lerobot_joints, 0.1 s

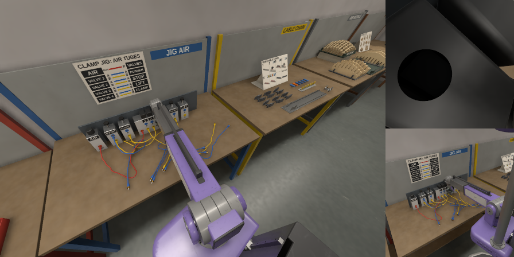R joints 15 83 246 -5 -82 89, 766 -183 41, 14 51 -85, -18 -83 -53, 0, tips 18 38 103, 18 60 106, 7 32 70, -8 29 64, -17 31 56. Torso joints 708. Base. Camera 15 118 838, 52 -45 -73, -66 -75 0
{"j1.pos": 15.3, "j2.pos": 83.0, "j3.pos": 245.5, "j4.pos": -5.1, "j5.pos": -81.9, "j6.pos": 88.6, "grip.pos": 0, "thumb_x.pos": 17.9, "thumb_y.pos": 38.3, "thumb_z.pos": 103.3, "index_x.pos": 18.4, "index_y.pos": 60.0, "index_z.pos": 105.5, "middle_x.pos": 6.7, "middle_y.pos": 32.4, "middle_z.pos": 69.8, "ring_x.pos": -7.9, "ring_y.pos": 29.1, "ring_z.pos": 64.1, "little_x.pos": -16.8, "little_y.pos": 30.9, "little_z.pos": 56.0, "t1.pos": 708.1, "forward.pos": 0.0, "left.pos": 0.0, "turn_left.pos": 0.0}

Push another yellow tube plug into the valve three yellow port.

{"j1.pos": 15.1, "j2.pos": 82.8, "j3.pos": 242.1, "j4.pos": -5.0, "j5.pos": -79.6, "j6.pos": 89.5, "grip.pos": 1, "thumb_x.pos": 20.9, "thumb_y.pos": 52.4, "thumb_z.pos": 89.4, "index_x.pos": 21.9, "index_y.pos": 44.8, "index_z.pos": 97.1, "middle_x.pos": 6.7, "middle_y.pos": 32.4, "middle_z.pos": 69.7, "ring_x.pos": -8.3, "ring_y.pos": 28.5, "ring_z.pos": 63.5, "little_x.pos": -16.7, "little_y.pos": 30.7, "little_z.pos": 56.4, "t1.pos": 708.0, "forward.pos": -0.1, "left.pos": 0.0, "turn_left.pos": 0.0}
